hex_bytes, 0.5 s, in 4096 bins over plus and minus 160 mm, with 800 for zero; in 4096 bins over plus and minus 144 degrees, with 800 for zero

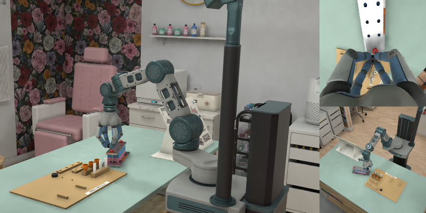R -222 559 1833, 0 100 0, 52 0 -85, 21, tips 0 -19 157, 19 0 157, 0 20 157, -20 0 157. Base. Camera 1522, 1 20 98, 100 -3 0

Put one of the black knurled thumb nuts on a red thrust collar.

88A7DD8778007FE7F3F63800800800800800800800800800800800800800800800
